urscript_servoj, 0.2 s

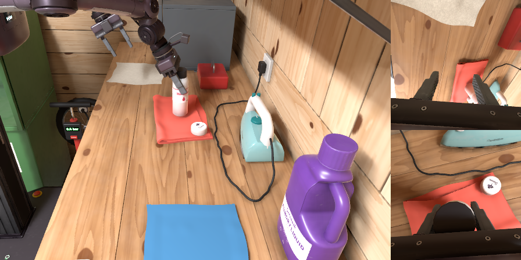R joints 99 16 -111 73 -62 -14 -24, 672 -89 126, 49 -8 -87, -15 -99 0, 52. L joints 102 50 -97 134 -75 -21 88, 446 121 182, 48 -14 -87, 88 14 46, 60. Torso joints 811. Camera 614 -1043 584, 9 83 -55, 100 -8 4
servoj([1.7278, 0.2796, -1.9404, 1.2804, -1.0880, -0.2478, -0.4148]) # right
rq_move(134) # right
servoj([1.7803, 0.8767, -1.6884, 2.3340, -1.3013, -0.3591, 1.5360]) # left
rq_move(115) # left
set_torso([0.811])

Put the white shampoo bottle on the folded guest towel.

servoj([1.7167, 0.2795, -1.9443, 1.2756, -1.0772, -0.2538, -0.4193]) # right
rq_move(157) # right
servoj([1.7798, 0.8781, -1.6887, 2.3343, -1.3003, -0.3596, 1.5347]) # left
